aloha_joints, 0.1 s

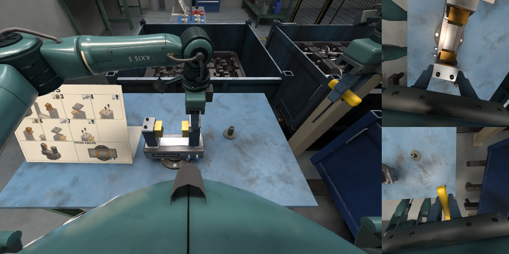R joints 101 73 -80 109 -80 108 -151, 392 -358 331, 0 0 -100, 17 -99 0, 16. L joints 92 13 -91 94 -88 89 -10, 425 -15 220, 0 -1 -100, 100 -2 0, 56. Torso joints 404. Base. Head -1 51. Camera 106 -1 567, 63 -1 -77, -1 -100 0
[1.601, 0.224, -1.580, 1.635, -1.542, 1.561, -0.176, 0.50, 1.765, 1.271, -1.404, 1.911, -1.395, 1.884, -2.642, 0.15, 0.404, 0.000, 0.000, 0.000, -0.011, 0.884]

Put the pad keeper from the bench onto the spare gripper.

[1.590, 0.226, -1.589, 1.634, -1.554, 1.551, -0.179, 0.41, 1.765, 1.271, -1.404, 1.911, -1.395, 1.885, -2.642, 0.00, 0.404, 0.000, 0.000, 0.000, -0.011, 0.883]
